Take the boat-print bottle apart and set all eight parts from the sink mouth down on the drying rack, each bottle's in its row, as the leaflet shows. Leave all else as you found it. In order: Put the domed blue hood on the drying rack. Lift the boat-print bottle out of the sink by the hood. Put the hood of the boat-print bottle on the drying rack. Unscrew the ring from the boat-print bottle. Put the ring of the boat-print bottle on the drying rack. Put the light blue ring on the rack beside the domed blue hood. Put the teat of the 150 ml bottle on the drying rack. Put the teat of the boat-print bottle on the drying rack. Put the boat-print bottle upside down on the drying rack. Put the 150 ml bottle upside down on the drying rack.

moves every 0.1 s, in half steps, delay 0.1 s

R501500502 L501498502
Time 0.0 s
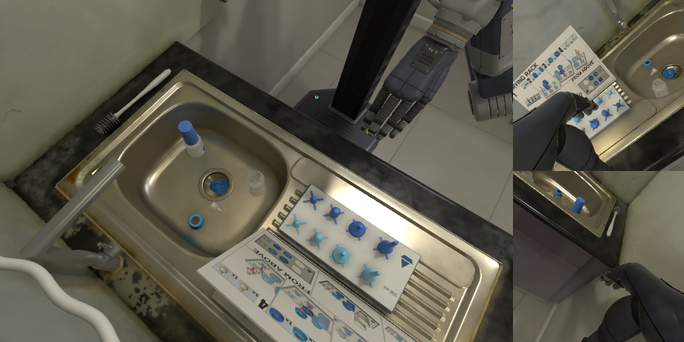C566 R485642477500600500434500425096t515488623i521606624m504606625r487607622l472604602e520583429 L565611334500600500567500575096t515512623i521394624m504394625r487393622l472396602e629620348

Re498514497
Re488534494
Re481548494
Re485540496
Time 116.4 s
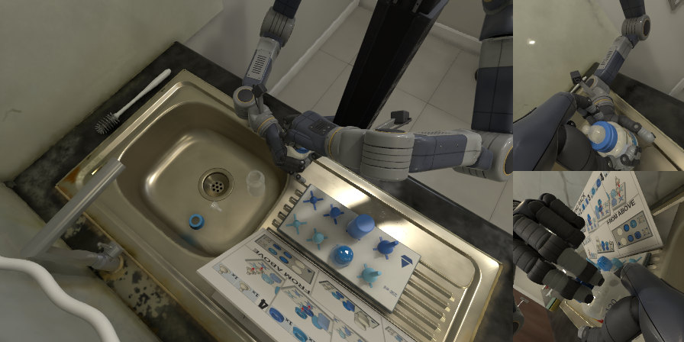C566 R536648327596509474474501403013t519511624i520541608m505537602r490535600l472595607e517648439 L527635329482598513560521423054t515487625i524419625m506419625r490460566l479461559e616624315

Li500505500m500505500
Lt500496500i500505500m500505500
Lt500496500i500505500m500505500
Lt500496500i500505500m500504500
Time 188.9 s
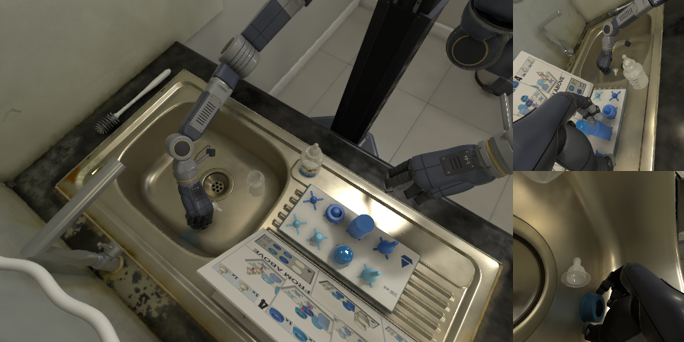C566 R453702303464586463571500430027t516518625i515576625m506544575r490540566l479539560e489642403 L576627301500600500600500505052t515486624i524420625m507420625r490460566l479461560e673598321

Rt500502499i500497499
Rt500507499i501493499m500500498r500500498l500500498
Rt500512498i501488498m500500497r500500497
Rt500513498i501488498m500500497r500500497l501500497
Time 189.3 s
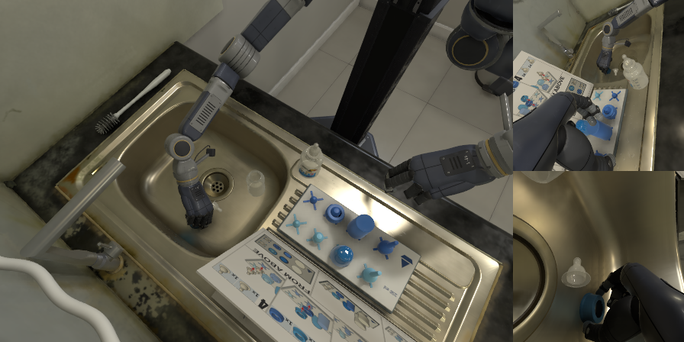C566 R453702303464586463571500429024t515519624i515573625m506544573r490540565l479539559e489642403 L576627301500600500600500505052t515486624i524420625m507420625r490460566l479461560e673598321

Rt501514497i501487497m500500497r500500497
Ri501487497m500500497r500500497l501501497
Rm500500497r500500497
Rm500500497r500500497l500500498
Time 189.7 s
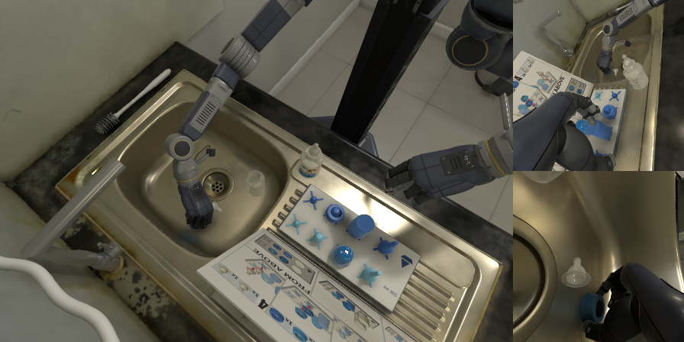C566 R453702303464586463571500429023t515520624i515573625m506544570r490540562l479539556e489642403 L576627301500600500600500505052t515486624i524420625m507420625r490460566l479461560e673598321

Rm500500497r500501497l500500498
hold
Rm500500497r500501498l500501498
R501496504
R502490506
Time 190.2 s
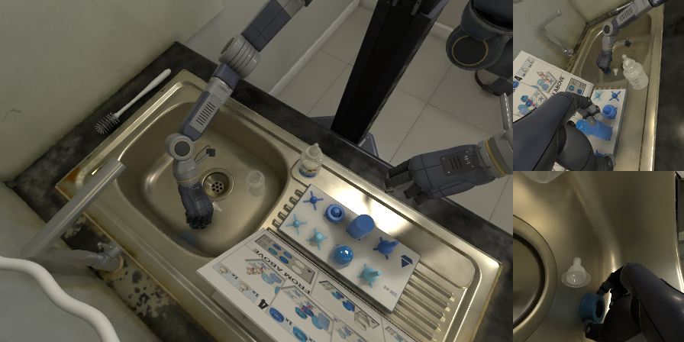C566 R453702303464586463571500429023t515520624i515573625m506544565r491541557l479540552e489642403 L576627301500600500600500505052t515486624i524420625m507420625r490460566l479461560e673598321

R502488506t500513498m500501498r499501499l500501499
R502486506
R504486507
R504486504r500502499
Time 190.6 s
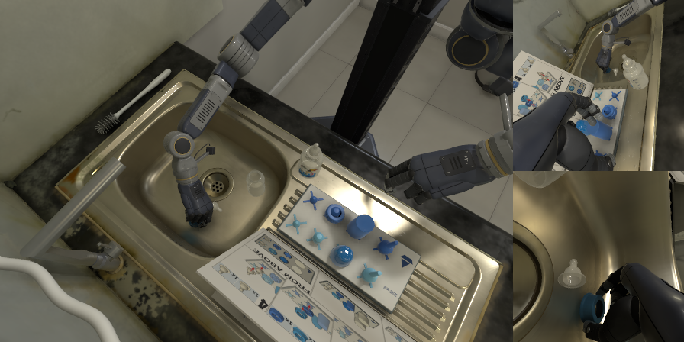C566 R454699304463585463571500429024t515520624i515573625m506545563r490542556l478542551e489642405 L576627301500600500600500505052t515486624i524420625m507420625r490460566l479461560e673598321

R505480506
R506470510e485496519
R509466513
R509464513
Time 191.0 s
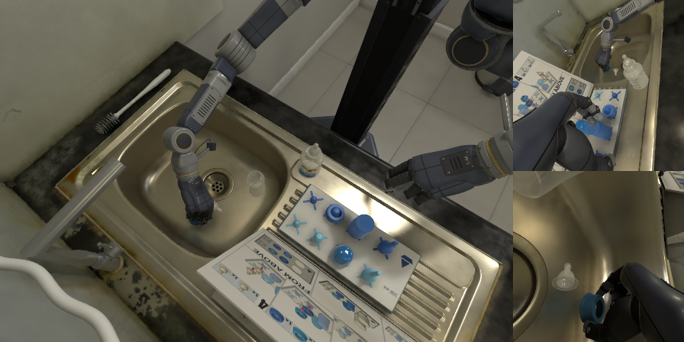C566 R455695305463586463571500429024t515520624i515573625m506545563r490543556l478542551e486643409 L576627300500600500600500505052t515486624i524420625m507420625r490460566l479461560e673597321

R510466515
R511466512
R508474509
R502486506
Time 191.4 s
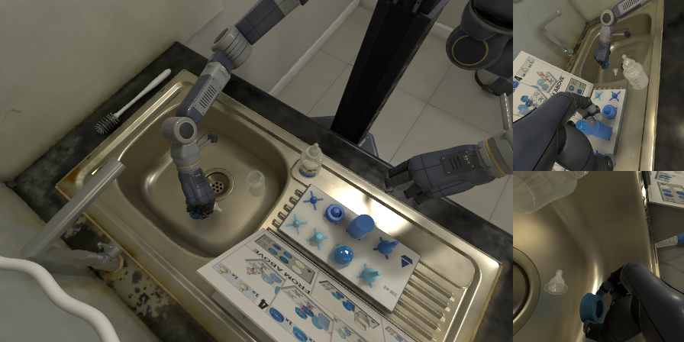C566 R457688307463585463571500429024t515520624i515573625m506545563r490543556l478542551e484643414 L576627301500600500600500505052t515486624i524420625m507420625r490460566l479461560e673598321

R501496504
hold
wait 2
R514472506500496500500
R523444511500494500500
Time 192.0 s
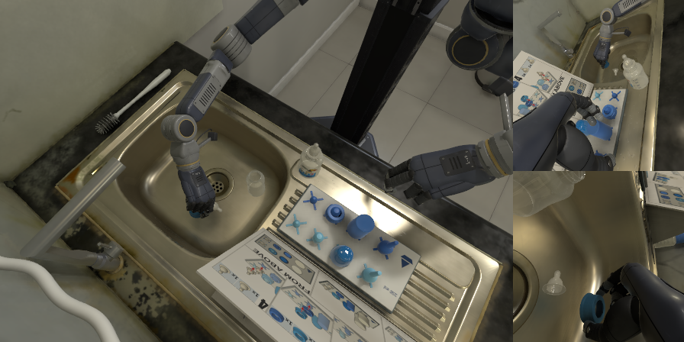C566 R457687308463586463571500429024t515520624i515573625m506545563r490543556l478542551e483643414 L576627301500600500600500505052t515486624i524420625m507420625r490460566l479461560e673597321

R526432514500494500500
R527434516501494499500e482480513
R529434517501492499500
R532434515501490499500
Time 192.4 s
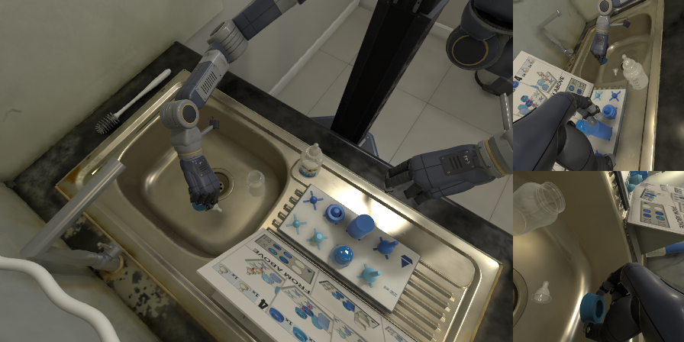C566 R463674310465586462574500433024t515520624i515573625m506545563r490543556l478542551e480640418 L576627301500600500600500505052t515486624i524420625m507420625r490460566l479461560e673598321

R542434511500484497500
R553434506501474499500
R561434502501470499500
R562434501501470499500e494464476
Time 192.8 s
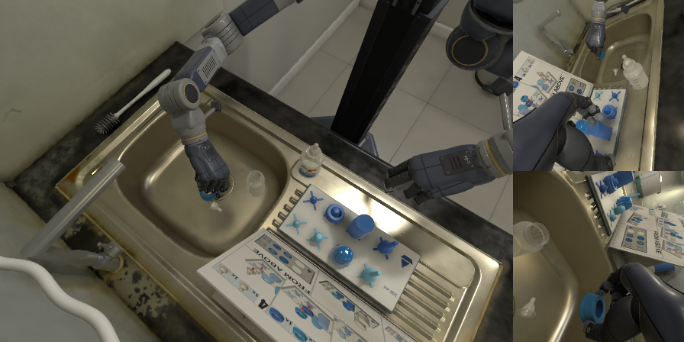C566 R470662312470586459580500440024t515520624i515573625m506545563r490543556l478542551e478636418 L576627301500600500600500505052t515486624i524420625m507420625r490460566l479461560e673598321

R561434502501470499500e496462474
R559438501501470499500e500464470
R561452491501470499500
R564468478501472499500
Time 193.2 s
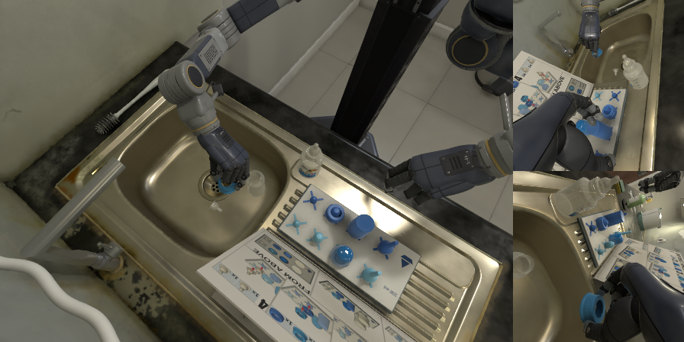C566 R486646312481587454593500463024t515520624i515573625m506545563r490543556l478542551e477628412 L576627301500600500600500505052t515486624i524420625m507420625r490460566l479461560e673598321

R565476471501474499500
R564476470501474499500
R564474470500472497500
R565476471500474497500
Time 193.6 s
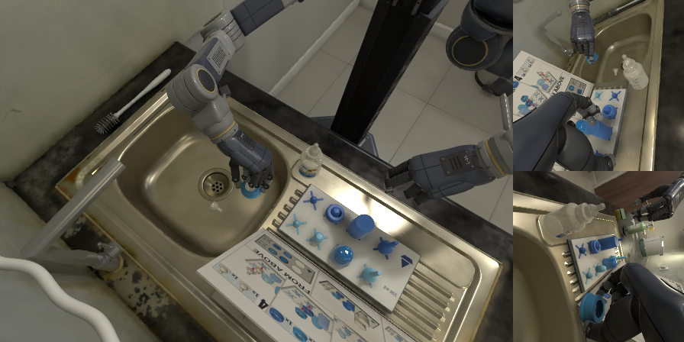C566 R500640306492588452598500483024t515520624i515573625m506545563r490543556l478542551e482623401 L576627300500600500600500505052t515486624i524420625m507420625r490460566l479461560e673598321

R566486469500484500500e532474455
R563496466500492500500e532480461
R560500465e533486462
R562500467500498500500
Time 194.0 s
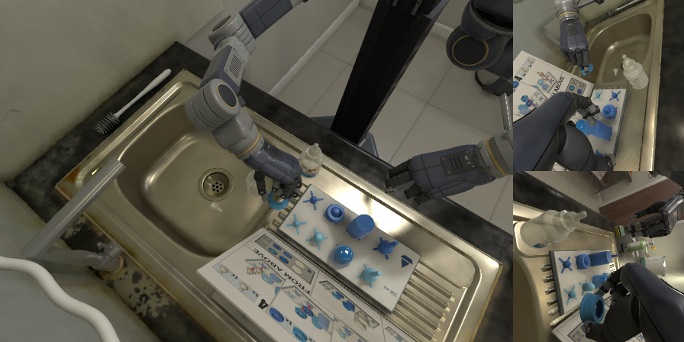C566 R515637298499588452600499496024t515520624i515573625m506545563r490543556l478542551e489617391 L576627300500600500600500505052t515486624i524420625m507420625r490460566l479461560e673597321

R563500466499498501500
R560502465499496501500
R546508473
R531516478
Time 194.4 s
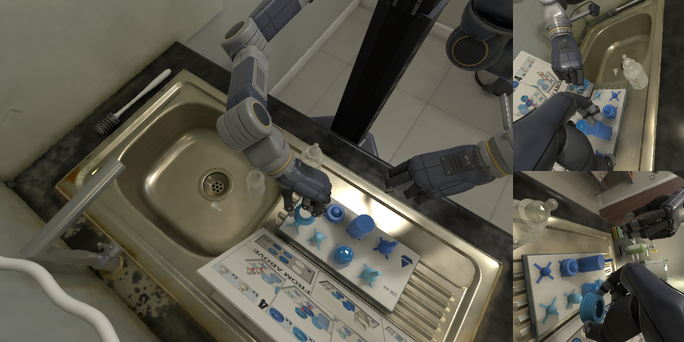C566 R526637291500588452600499498024t515520624i515573625m506545563r490543556l478542551e497615383 L576627301500600500600500505052t515486624i524420625m507420625r490460566l479461560e673598321

R524522482
R522522486
R516524491
R509526495
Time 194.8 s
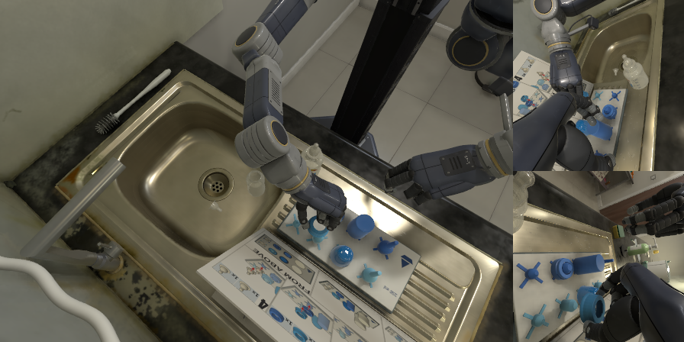C566 R534642285500588452600499499024t515520624i515573625m506545563r490543556l478542551e503615379 L576627301500600500600500505052t515486624i524420625m507420625r490460566l479461560e673597321

R506526498
R503524500
R501516501
hold
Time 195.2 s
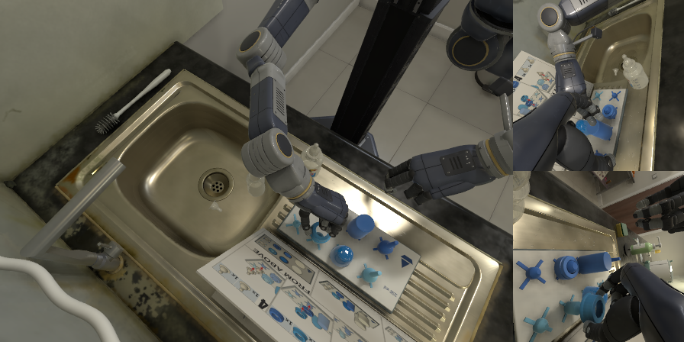C566 R536648283500588452600499499024t515520624i515573625m506545563r490543556l478542551e505618379 L576627300500600500600500505052t515486624i524420625m507420625r490460566l479461560e673597321

hold
hold
R500500503
R500502503
R500506503
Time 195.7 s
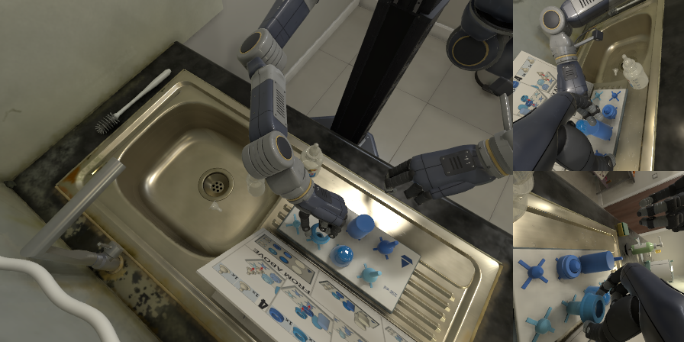C566 R536649283500588452600499499024t515520624i515573625m506545563r490543556l478542551e505618379 L576627301500600500600500505052t515486624i524420625m507420625r490460566l479461560e673597321

R500508503
R500506503t499514497
R500506503
R500506503
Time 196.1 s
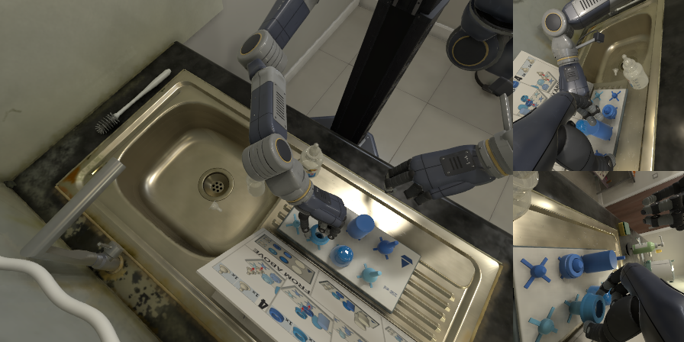C566 R536651283500588452600499499024t515520624i515573625m506545563r490543556l478542551e505619379 L576627300500600500600500505052t515486624i524420625m507420625r490460566l479461560e673597321

R500508503
R500508503
R500508503
R501508504
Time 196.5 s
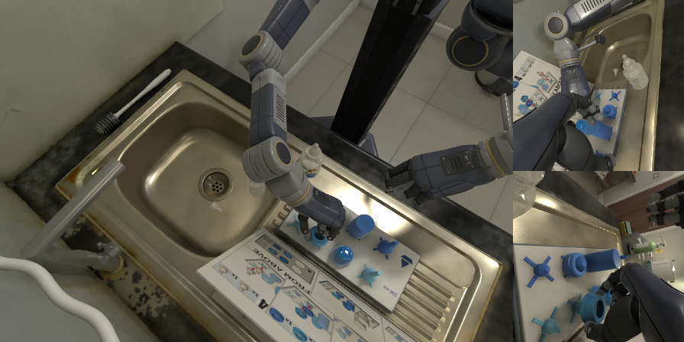C566 R536653283500588452600499499023t514520624i515573625m506545563r490543556l478542551e506620379 L576627301500600500600500505052t515486624i524420625m507420625r490460566l479461560e673597321

R501508504
R500508503t502513498i502486498e500498503
R500508503
R498508504
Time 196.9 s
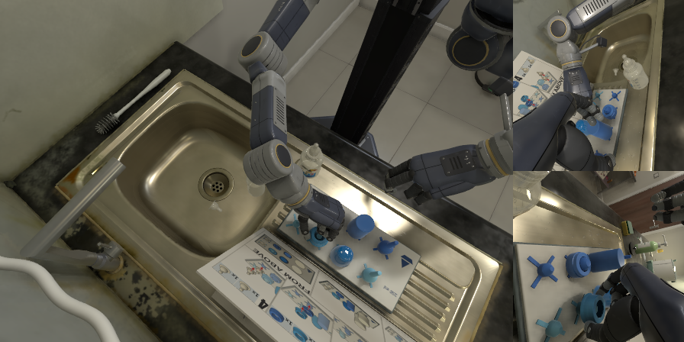C566 R536655282500588452600499499024t514520624i515573625m506545563r490543556l478542551e506621379 L576627300500600500600500505052t515486624i524420625m507420625r490460566l479461560e673597321

R500508503
R500508503
R501508504
R501508504
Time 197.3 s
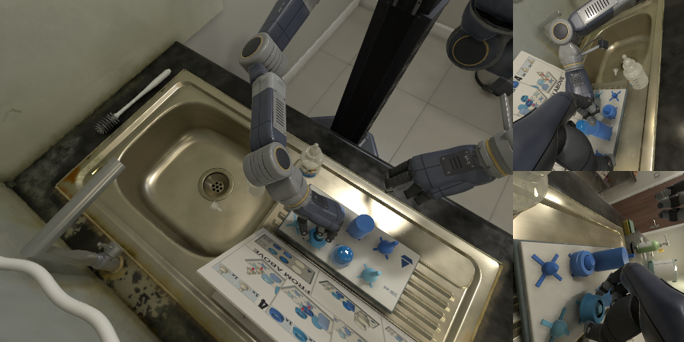C566 R536657282500588452600499499024t515520624i515573626m506545563r490543556l478542551e506621379 L576627301500600500600500505052t515486624i524420625m507420625r490460566l479461560e673597321

R500508503
R500508503
R501508504
R501506504
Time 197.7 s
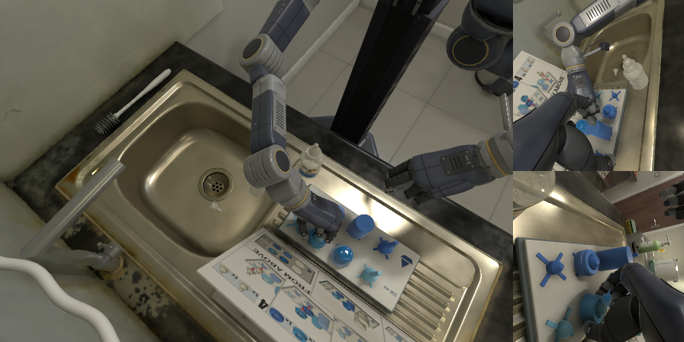C566 R536659282500588452600499499024t515520624i515573626m506545563r490543556l478542551e506622379 L576627301500600500600500505052t515486624i524420625m507420625r490460566l479461560e673597321

R500498503
hold
R500498503
hold
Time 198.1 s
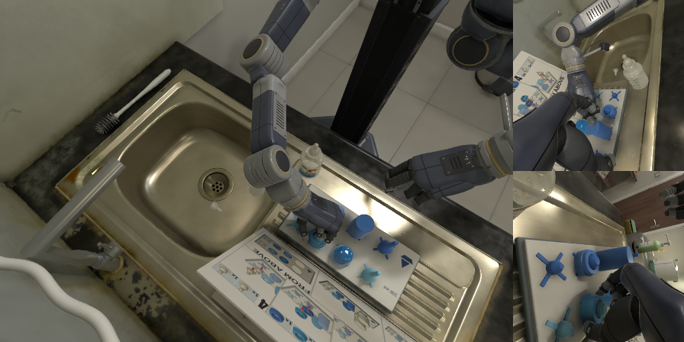C566 R536659282500588452600499499024t514520624i515573626m506545563r490543556l478542551e506622379 L576627300500600500600500505052t515486624i524420625m507420625r490460566l479461560e673597321

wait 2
Rt501509498i501491498
Rt500502500i500498500
Rt500499500i500501500
Rt500498500i500502500
Rt500497500i500503500
Rt500495500i500506500m500500501r500499501l500500501
Rm500499505r500498504l500499504
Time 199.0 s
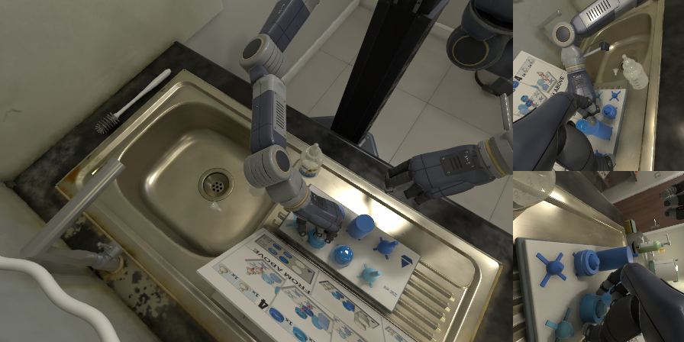C566 R536659282500588452600499499029t514517624i515576626m506545563r490543556l478542551e506623379 L576627301500600500600500505052t515486624i524420625m507420625r490460566l479461560e673597321

Rm500499506r500499503l500499503
Rm500500506r500498506l501498505
Rm500500506r500499504l500500503
Rm500500505r500500504l500500503
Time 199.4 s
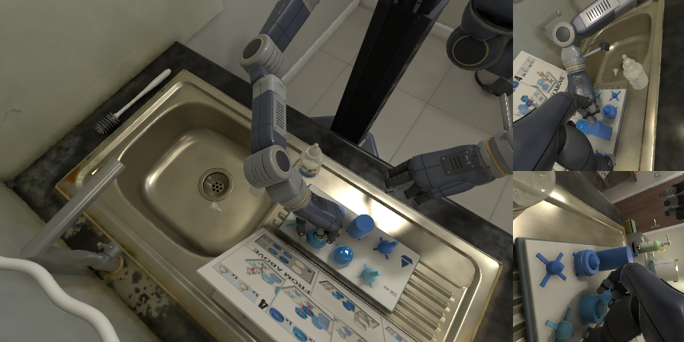C566 R536659282500588452600499499034t514513624i515580626m506544569r490541561l478540556e506623379 L576627301500600500600500505052t515486624i524420625m507420625r490460566l479461560e673597321

Rt501500500r500500502l500500502
Rm500500502r500500502
Rr500500502
Rr500500502l501500501
R500496506 L500496503
R500488506l501499501e500490500 L500488503e499490499
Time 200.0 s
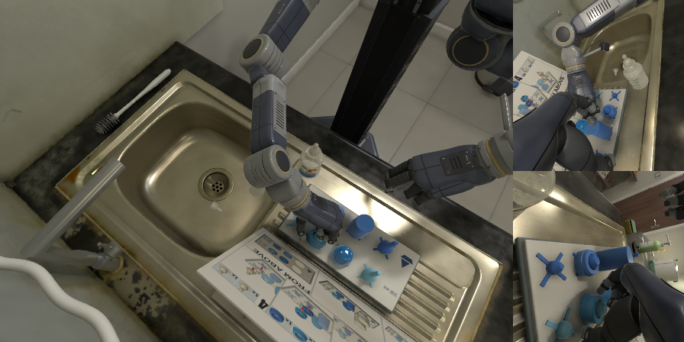C566 R536659282500588452600499499034t515513624i515580626m506544574r490541565l478540559e506623379 L576627301500600500600500505052t515486624i524420625m507420625r490460566l479461560e673597321

R500474503e503472500 L500472503e497474497
R500458503e503460497 L500458503e497462497
R501450504e503458497 L500450506e497460497
R501454504e503460497 L500454506e497462497
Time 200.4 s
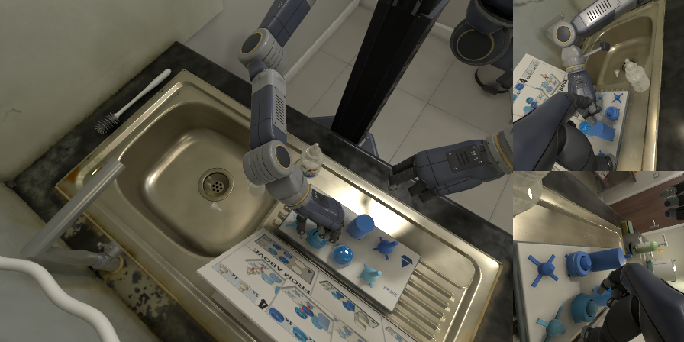C566 R536654282500588452600499499034t515513624i515580626m506544574r490541566l479539560e506618379 L576621300500600500600500505052t515486624i524420625m507420625r490460566l479461560e673592321

R500462503e503462497 L500462503e497464497
R500468503e504466499 L501468501e497468497
R500466503e504466499 L500466503e499468499
R501464504e501464499 L500464503e497466497
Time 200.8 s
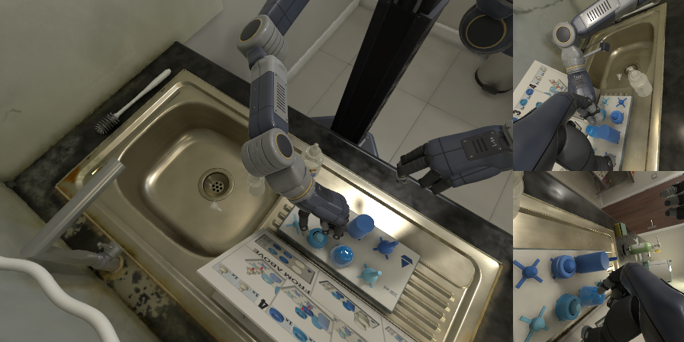C566 R536646282500588452600499499034t515513624i515580626m506544574r490541566l479539560e506610379 L576613301500600500600500505052t515486624i524420625m507420625r490460566l479461560e673584321

R500466506e501466499 L500466503e497468497
R498466504e503466500 L500466503e499468499
R500466503e504464499 L500466503e499466499
R500472503e504466499 L500472503e499468499
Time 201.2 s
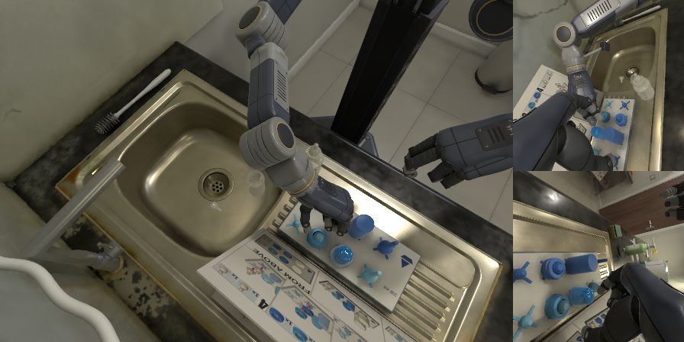C566 R536639283500588452600499499034t515513624i515580626m506544574r490541566l479539560e506602379 L576606300500600500600500505052t515486624i524420625m507420625r490460566l479461560e673577321

R501484504e504478499 Le500480500
Re503490500
hold
hold
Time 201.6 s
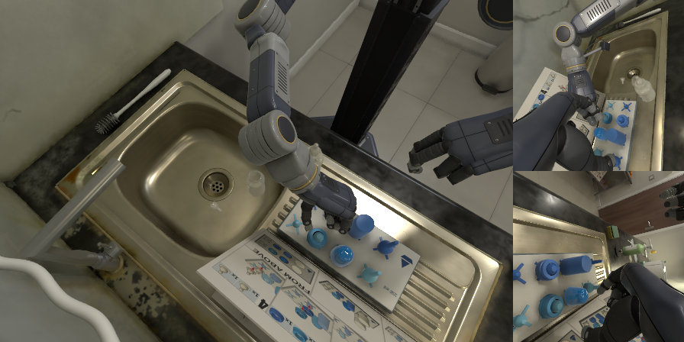C566 R536634283500588452600499499034t515513624i515580626m506544574r490541566l479539560e506598379 L576602300500600500600500505052t515486624i524420625m507420625r490460566l479461560e673572321

hold
L500496506
Lt500503500i499497501m499504499
Lt500510501i497489502m498520490
Lt500519501i495483501m499533470
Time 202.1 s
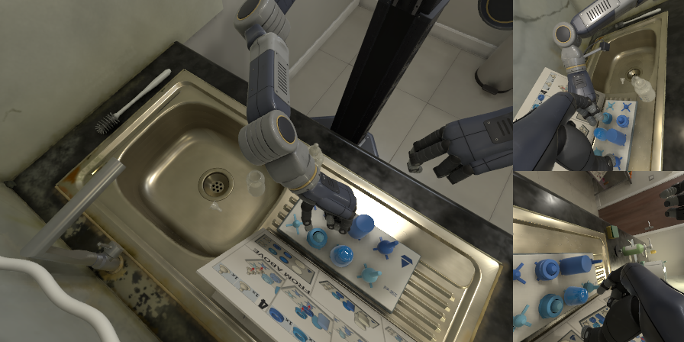C566 R536634283500588452600499499034t515513624i515580626m506544574r490541566l479539560e506598379 L576602301500600500600500505052t515486624i523419625m506421625r490460566l479461560e673572321

Lt500522498i494482498m500529461
Lt500515497i494487496m501515464
L500498503i497493498m501505483
Lm501502493
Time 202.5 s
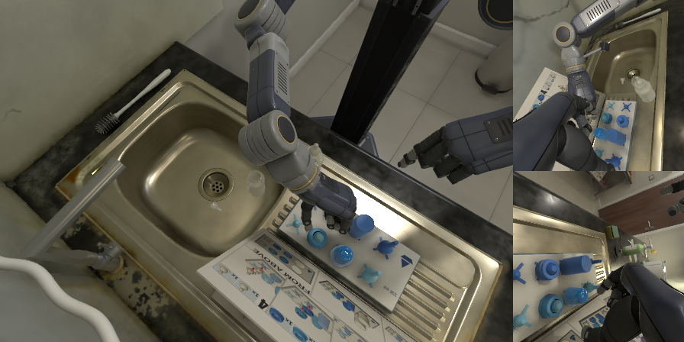C566 R536634282500588452600499499034t515513624i515580626m506544574r490541566l479539560e506598379 L576602301500600500600500505068t515509624i517398625m505456584r490460566l479461560e673572321

Li500499500m500500496
Lt500501500
Lm500499498
R485500513500506497500t500502500i500498500 L498498504t500486502i499508502
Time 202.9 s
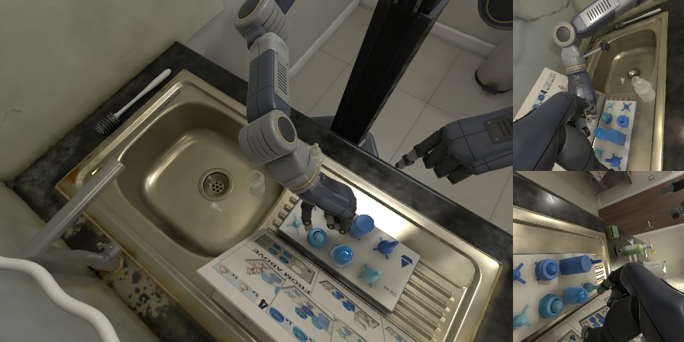C566 R536634282500588452600499499034t515513624i515580626m506544574r490541566l479539560e506598379 L576602300500600500600500505071t515512623i515394624m506457576r490460566l479461560e673572321

R459502529502514496500t500506499i501493499m500500499r500500499l500500499 L494498508t500486502i499511502
R439502540502518496500t500501500i500498500m500499500r500499500l500501500 L491500511t500487501i500512501
R435502544503520495500t500506499i500494499m500500499r500500499l500500499 L489500512t500491500i500511500
R435504544503520495500t500501500i500501500m500500501r500500501l500500501 L491500511t500491500i500510500
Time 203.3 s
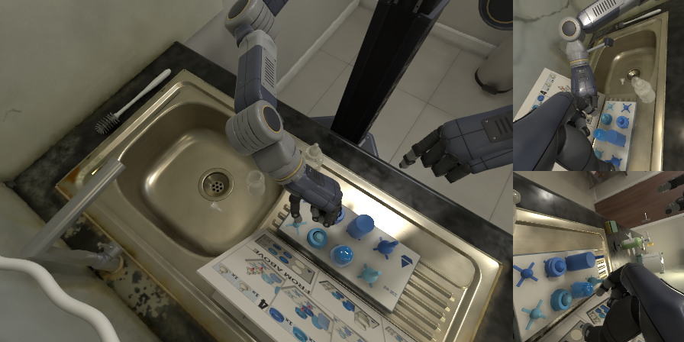C566 R528635287498588453599497490028t515517624i515576625m506543574r490540566l479539559e499602386 L575602301500600500600500505053t515499625i515406626m506457574r490460566l479461560e673572320

R438506542503520495500 L491500508t500490500i500511500
R439506540503520495500i500502500 L491500508t500491500i500511500
R437504540503520495500e467516548 L491500508t500492500i500511500
R441508536503526495500r500500499e470514545 L487502512t500492500i500512500
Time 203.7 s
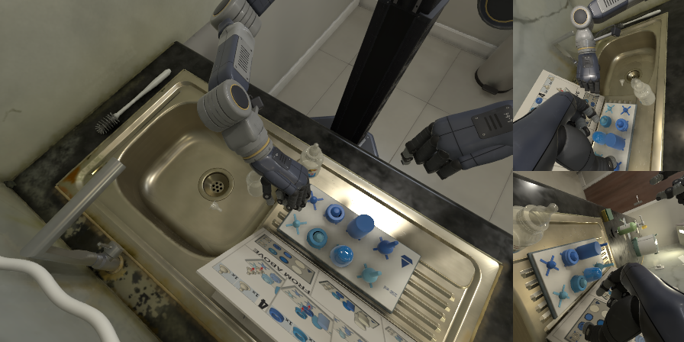C566 R514636296495589456597493475027t515518624i515576625m506543575r490540567l479539560e490608396 L573602303500600500600500505034t515487625i515420626m506457574r490460566l479461560e672572319

R453514526505534490500 L481506517500498500500t500491500i500506500
R464516516506538489500 L478510520t500500499i500503499
R467516514505540490500 L478512517500496500500t501495498i501508498m500500499r500500499l500500499
R465516515505540490500 L478512517t500496500i500502500m500499500r500500501l501500500
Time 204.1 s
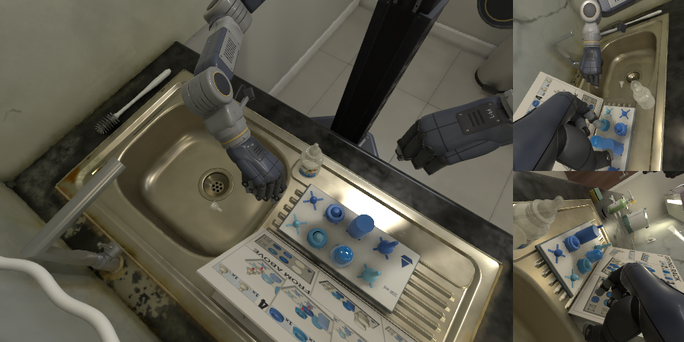C566 R503639301491591461587489453027t515518624i515576625m506543575r490540566l479539560e485612405 L569604305500600500600500506021t515478625i515430626m506457574r490460566l479461560e670571318

R465516515505540490500 L479510519499498501500t500494500i500504500m500500499r499500500l500500499
R465516515506542489500 L478510520499498501500t501490498i501509498m500500497r500500498l500500498e484486491
R465514515506542489500 L478510520500496500500t499500500i500499500m500500501r500500501l500500501e482484489
R464516516506540492500 L476510518500496500500t499503501r500500501l500500501
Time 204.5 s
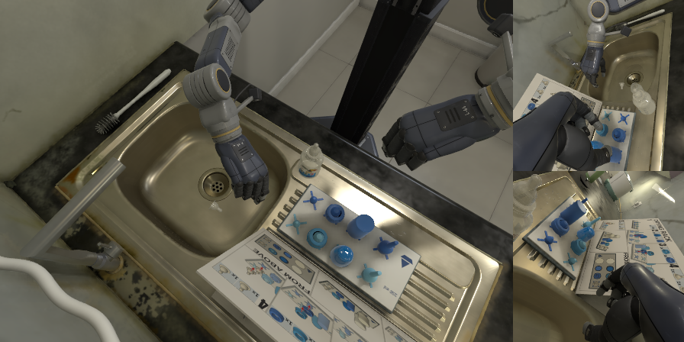C566 R496643304487594467571486431027t515518624i515576625m506543575r490540566l479539560e484617412 L565606308500600500600500508014t515474624i515434625m506456573r490460566l479461559e667569316

R465516515506540492500e493506519 L478510517m500500502
R465516515505540490500e495506518 L478510517500498500500t500502500
R464516513505540490500e499508514 L476510518500496500500
R464518513506542489500e501508510 L478510517
